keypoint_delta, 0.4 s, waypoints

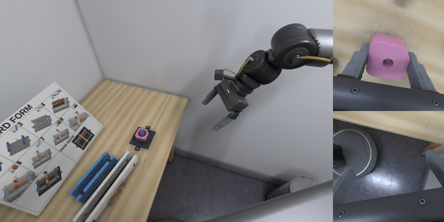R 159 427 360, -50 87 -7, -14 0 99, 110. L -705 643 -476, 0 100 0, -23 0 -97, 56. Base. Head -14 49. Camera 682, 0 75 66, 100 0 0

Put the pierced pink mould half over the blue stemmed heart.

L499473501503501510496501491 B500500500 E500500
